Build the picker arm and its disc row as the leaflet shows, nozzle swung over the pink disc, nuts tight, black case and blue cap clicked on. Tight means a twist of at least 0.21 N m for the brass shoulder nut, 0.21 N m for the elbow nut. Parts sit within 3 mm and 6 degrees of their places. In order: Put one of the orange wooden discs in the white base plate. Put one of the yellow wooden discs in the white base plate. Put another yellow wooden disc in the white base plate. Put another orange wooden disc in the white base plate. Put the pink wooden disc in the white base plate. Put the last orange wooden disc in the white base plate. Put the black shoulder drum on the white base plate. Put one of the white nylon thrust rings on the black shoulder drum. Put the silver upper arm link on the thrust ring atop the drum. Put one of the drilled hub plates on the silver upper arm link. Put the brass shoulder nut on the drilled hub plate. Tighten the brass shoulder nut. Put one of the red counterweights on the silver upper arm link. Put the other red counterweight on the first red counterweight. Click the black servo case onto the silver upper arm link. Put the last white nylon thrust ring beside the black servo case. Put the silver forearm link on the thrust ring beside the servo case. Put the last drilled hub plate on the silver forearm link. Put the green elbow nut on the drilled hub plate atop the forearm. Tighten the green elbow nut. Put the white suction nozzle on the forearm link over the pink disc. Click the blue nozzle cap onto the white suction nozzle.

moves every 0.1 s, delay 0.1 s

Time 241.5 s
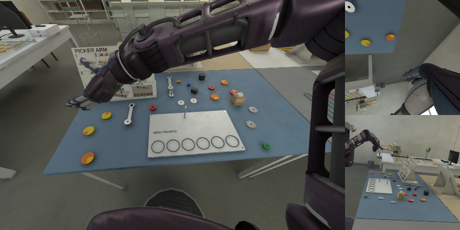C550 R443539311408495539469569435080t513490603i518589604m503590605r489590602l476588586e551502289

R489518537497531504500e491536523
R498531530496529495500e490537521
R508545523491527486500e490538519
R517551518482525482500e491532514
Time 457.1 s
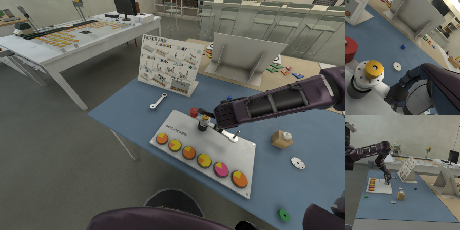C550 R550604321500600501564499576022t512522604i520556605m505556605r492536547l482535543e586520285

R499499500
R499498500
hold
R499498499
hold
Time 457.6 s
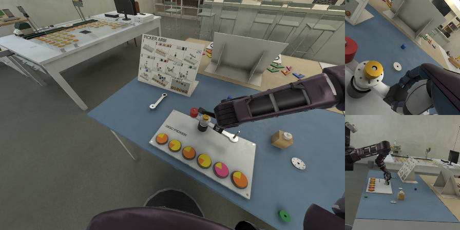C550 R550603321500600500564500577022t513521604i520556605m505556605r492536547l482535543e586519284

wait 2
R499499500t502522493i498489497m500489496
Rt501508498i499496499m500496499
R499500500499500500500t500499500i500501500m500501500
Rt500497500i501503500m500503500
Rt500496500i500505500m500505500
Rt500495500i500507500m500507500r500500503l500498502
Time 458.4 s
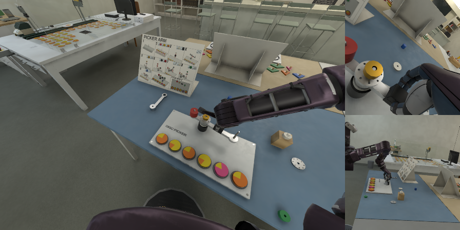C550 R550603321500600499564501577026t512519604i520558605m505558605r492536547l482535543e586519284

Ri500504500m500505500r500499503l500499502
Rt500498500m500502500r500498506l500498505
R499492499r500499503l500499503
R499479499t500501500
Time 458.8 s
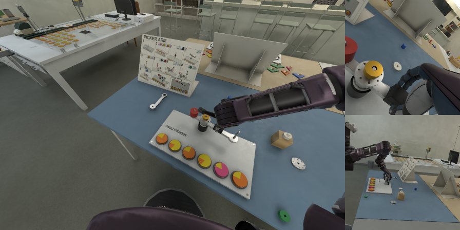C550 R550603321500600499564501577037t512514604i520563605m506564605r492534551l482533546e586519284

R502473505500498500500t500492500i500509500m500509500r500500502l501500501
R509477514500494500500e509488483
R515485523500487500500l501500501
R518492529500479500500r500500502l500500501e524510481
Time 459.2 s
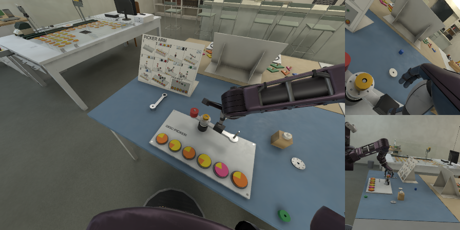C550 R552595324500600499562501579048t512509604i520570605m506570605r492534553l482533548e588514279

R519496530501473500500l500500502e531525481
R520498530501470500500e532533481
R521501530501470500500e527536484
R520505530501470500500e519532490
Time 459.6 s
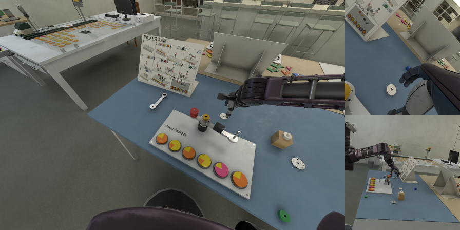C550 R560592337500600499526501597053t512506604i520572605m506573605r492534555l482533550e599522272

R518511528501470500500e511525496
R516518525501470500500e506525502
R513524520501470500500e504527504
R509527514501470500500
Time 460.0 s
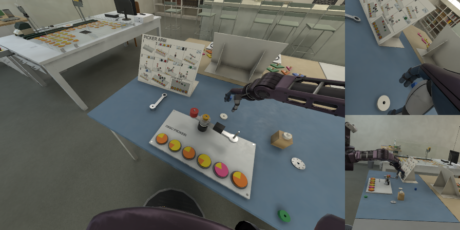C550 R568598348501600499484501599053t512506604i520572605m506573605r492534555l482533550e604533270

R505527509501471500500
R502525505501471500500
R500520502501475500500
R500516500501481500500
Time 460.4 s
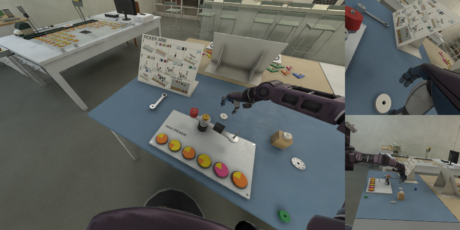C550 R570608352500600499446501584053t512506604i520572605m506573605r492534555l482533550e604544273

R499511499501488500500
R499505499
R499500499500499500500
R499499499
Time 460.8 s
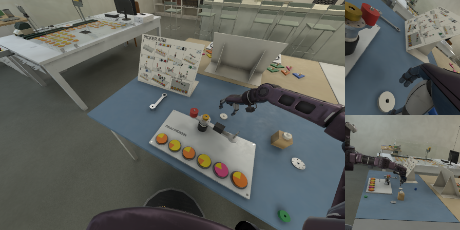C550 R570612352500600500435500576053t512506604i520572605m506573605r492534555l482533550e603550274

hold
R499501500
R499510499
R499520499
R499523499
R498521499t501506500i500494500m500495500
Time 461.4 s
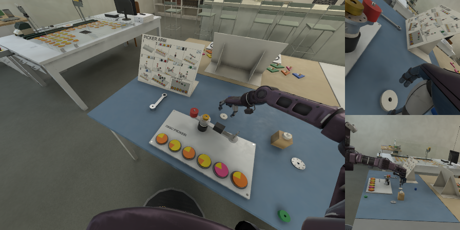C550 R570615352500600500435500576053t512506604i520572605m506573605r492534555l482533550e603552275

R498514499
R499509499i500495500m500495500e498501503
Rt500504500i500495500m500495500e499499502
Rt500504500i500495500m500495500
